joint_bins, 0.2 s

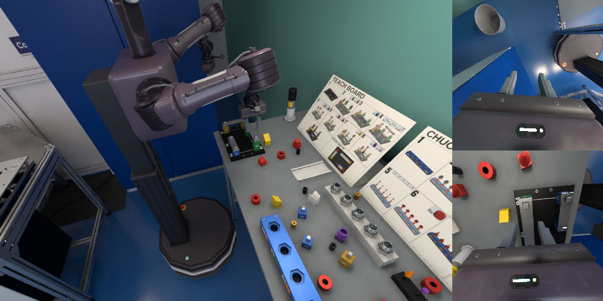R joints 107 14 -111 104 -70 11 87, 420 -14 115, 0 -1 -100, -100 -2 0, 44. L joints 114 3 106 108 65 18 -48, 322 534 142, -1 0 -100, -43 -90 0, 46. Torso joints 792. Base. Camera 180 -795 707, 10 74 -66, 97 -22 -11

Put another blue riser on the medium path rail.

134 143 126 138 127 130 110 102 128 128 128 128 128 128 128 106 128 128 128 128
